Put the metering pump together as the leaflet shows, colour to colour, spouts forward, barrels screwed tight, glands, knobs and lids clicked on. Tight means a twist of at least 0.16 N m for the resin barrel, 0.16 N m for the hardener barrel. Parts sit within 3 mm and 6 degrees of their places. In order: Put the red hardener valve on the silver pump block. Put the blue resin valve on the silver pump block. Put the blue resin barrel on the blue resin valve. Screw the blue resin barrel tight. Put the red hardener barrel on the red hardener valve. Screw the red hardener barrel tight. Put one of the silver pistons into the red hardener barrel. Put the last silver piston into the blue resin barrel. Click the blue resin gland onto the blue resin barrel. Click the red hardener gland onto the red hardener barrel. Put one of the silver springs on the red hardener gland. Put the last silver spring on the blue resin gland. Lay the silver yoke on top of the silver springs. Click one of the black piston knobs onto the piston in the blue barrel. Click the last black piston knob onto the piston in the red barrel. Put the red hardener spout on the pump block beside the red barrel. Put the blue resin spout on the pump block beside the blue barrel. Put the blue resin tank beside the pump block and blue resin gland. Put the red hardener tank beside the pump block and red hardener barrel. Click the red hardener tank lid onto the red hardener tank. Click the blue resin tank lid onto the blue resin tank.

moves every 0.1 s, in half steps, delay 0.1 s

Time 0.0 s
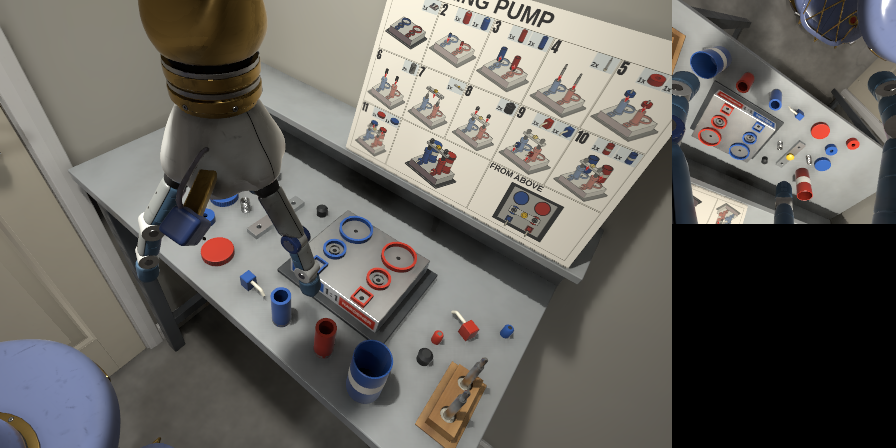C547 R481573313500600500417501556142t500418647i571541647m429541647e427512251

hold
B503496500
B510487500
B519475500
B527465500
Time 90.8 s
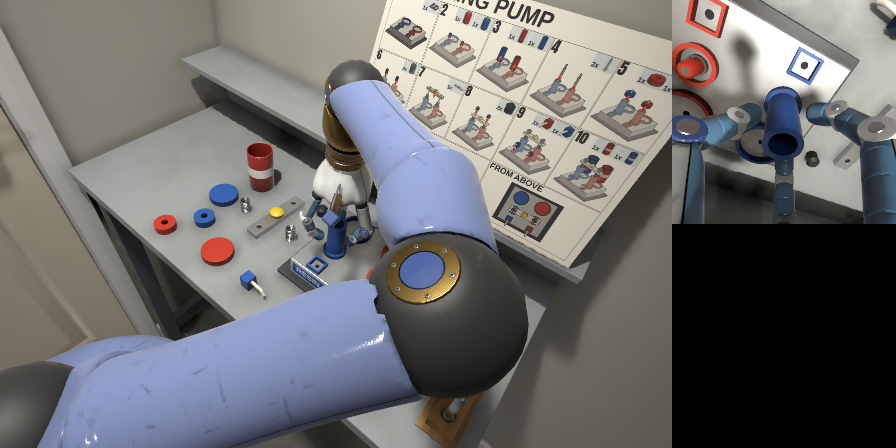C547 R510623363500600500421500561044t500470646i526515646m474515646e518552282

R500502500498400500500
R500500500498408500500
R500500500500422500500
R500500498500444500500e498494498
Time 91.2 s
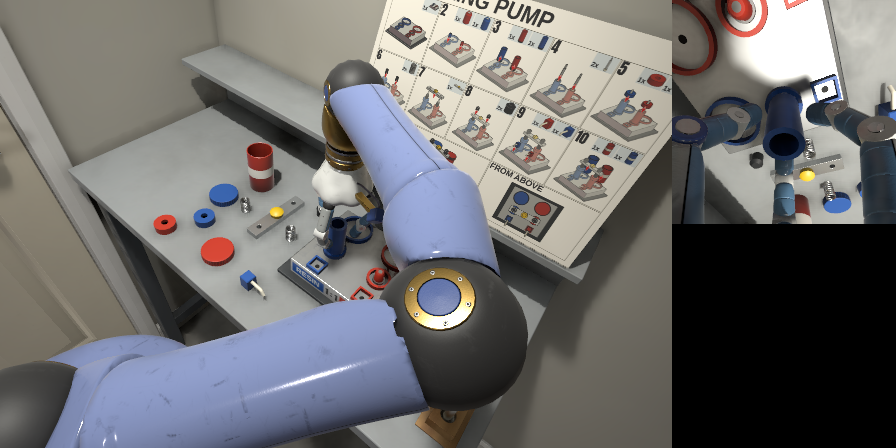C547 R510623363501600499400500495044t500470646i526515646m474515646e521558282

R500500500500466500500
R500498500500484500500
hold
hold
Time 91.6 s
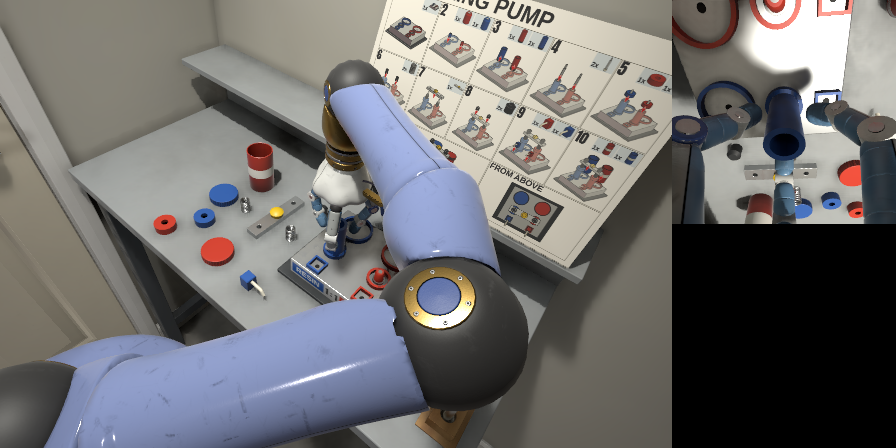C547 R510623363500600500404500472044t500470646i526515646m474515646e521558282

hold
Rt500502500i498499500m501499500
R500500500t500505500i496498500m503498500
hold
Rt500505500i496498500m503498500
Rt500505500i496498500m503498500
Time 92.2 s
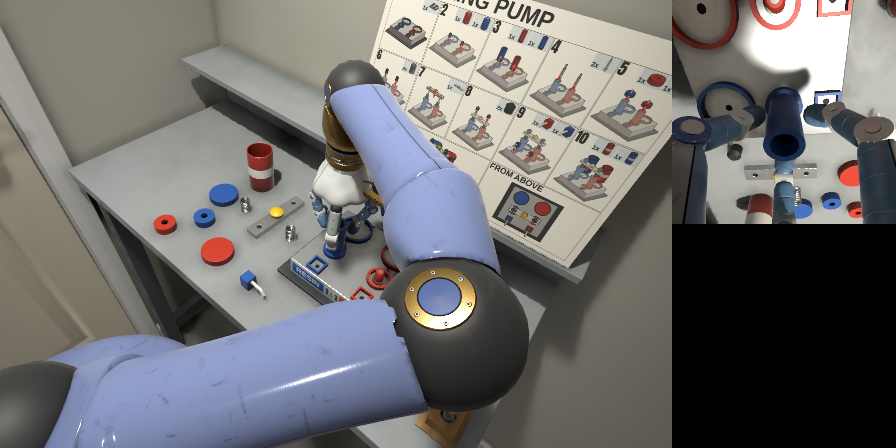C547 R510623363500600500404500473037t500474646i523513646m476514646e521558282

Rt500505500i496498500m503498500
Rt500505500i496498500m503498500
Rt500499500i499499500m503498500
Ri501500500m504498501
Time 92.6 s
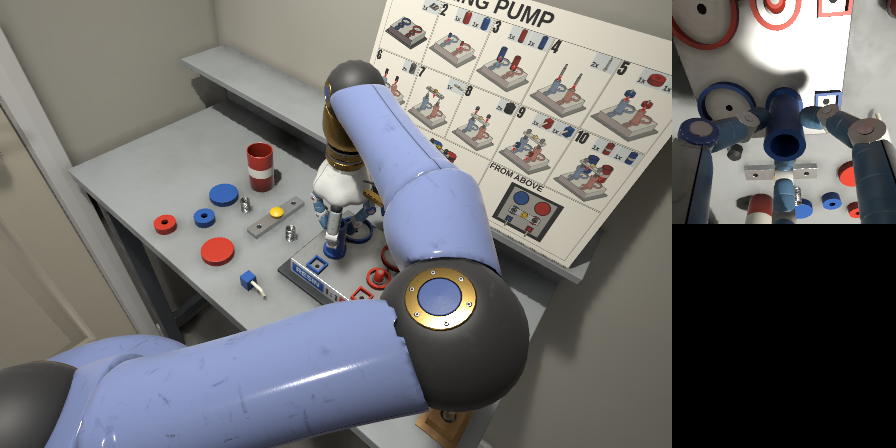C547 R510623363500600500404500473029t500478647i520512647m480512646e521558282

Rt500505498i495497498m503498499
Rt500514495i486492493m512493494
Rt500517493i481489490m516491490
Ri482490491
hold
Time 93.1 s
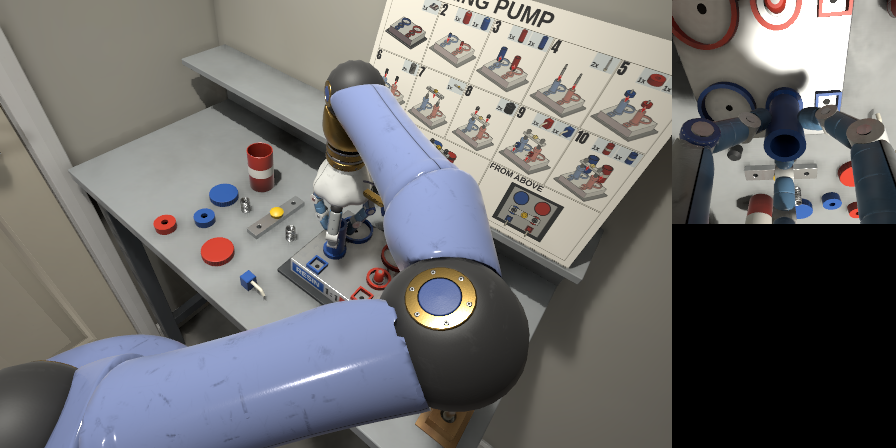C547 R510623363500600500404500473026t500480646i519511646m482511646e521558282

R498500500500510500500m515491492
R498500500500522500500
R498502500500526500500
R498502500500526500500t500516493i481489490m517490491
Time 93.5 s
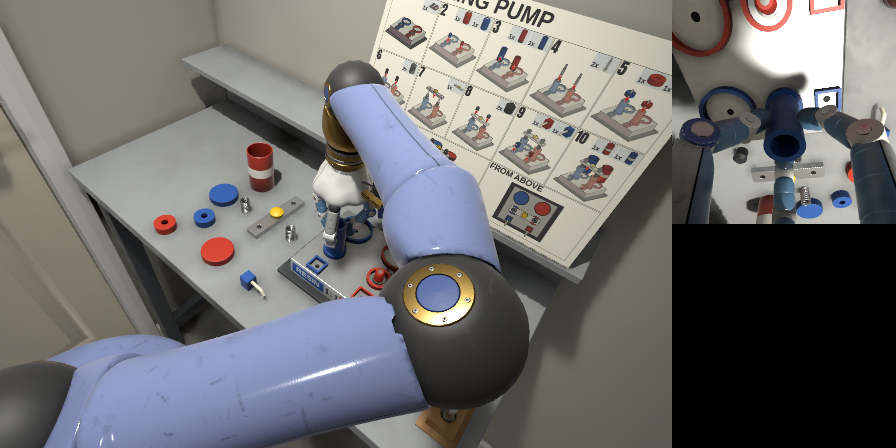C547 R510623363501600500402501483026t500480646i518511646m482511646e520557282

R498502500500526500500t500518492i478488488m520488489
R500502500500528500500t500520490i476487486m522487487
R500502500500528500500
R498502500500526500500i477487486
